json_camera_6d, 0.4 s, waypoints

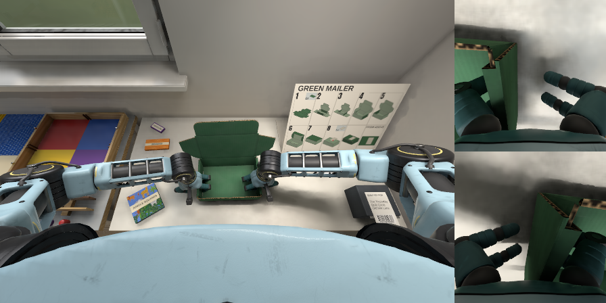R 128 138 703, -1 45 89, -99 15 -9, 23, tips 19 -21 109, 19 18 108, -19 21 109, -19 -21 109. L -132 148 696, 1 46 89, -100 9 -3, 44, tips 19 25 109, 19 -35 119, -19 -36 118, -19 25 109. Base. Head 0 62. Camera 1473, 0 -47 -88
{"right": {"position": [0.128, 0.138, 0.703], "rotation": [0.172, 0.880, -0.442, -0.985, 0.147, -0.090], "gripper": 0.023, "thumb": [0.019, -0.021, 0.109], "index": [0.019, 0.018, 0.108], "middle": [-0.019, 0.021, 0.109], "ring": [-0.019, -0.021, 0.109]}, "left": {"position": [-0.132, 0.148, 0.696], "rotation": [0.092, 0.881, -0.464, -0.996, 0.087, -0.032], "gripper": 0.044, "thumb": [0.019, 0.025, 0.109], "index": [0.019, -0.035, 0.119], "middle": [-0.019, -0.036, 0.118], "ring": [-0.019, 0.025, 0.109]}, "base": [0.000, 0.000, 0.000], "head": [-0.001, 1.083]}

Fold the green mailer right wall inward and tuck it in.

{"right": {"position": [0.127, 0.139, 0.702], "rotation": [0.186, 0.875, -0.447, -0.982, 0.158, -0.099], "gripper": 0.010, "thumb": [0.019, -0.021, 0.108], "index": [0.019, 0.005, 0.097], "middle": [-0.019, 0.020, 0.109], "ring": [-0.019, -0.021, 0.108]}, "left": {"position": [-0.114, 0.146, 0.696], "rotation": [0.106, 0.879, -0.464, -0.994, 0.101, -0.038], "gripper": 0.040, "thumb": [0.019, 0.025, 0.109], "index": [0.019, -0.032, 0.118], "middle": [-0.019, -0.022, 0.113], "ring": [-0.019, 0.025, 0.109]}, "base": [0.000, 0.000, 0.000], "head": [-0.001, 1.082]}
